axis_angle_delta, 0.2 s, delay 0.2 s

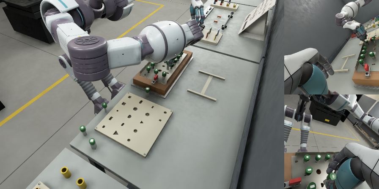R 560 63 981, -2 1 -100, -80 60 2, 14, tips 22 41 153, 33 74 154, 9 75 154. L 523 485 1028, 29 -29 -91, -64 65 -41, 50, tips 21 -23 154, 30 -93 154, 6 -93 154. Base. Camera 925 -700 1567, -41 57 -71, 82 58 0

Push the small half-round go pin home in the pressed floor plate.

right position: -0.2 0.6 -2.1; rotation: 0.81 -0.14 0.58 0.9; gripper: 0.0; thumb: 0.1 1.6 -0.5; index: -0.2 -0.9 -0.3; middle: -0.1 -0.7 -0.3
left position: 0.0 -0.1 0.1; rotation: -0.08 -1.00 -0.03 0.1; gripper: 4.9; thumb: 0.0 0.0 0.0
base: 0.0 0.0 0.0
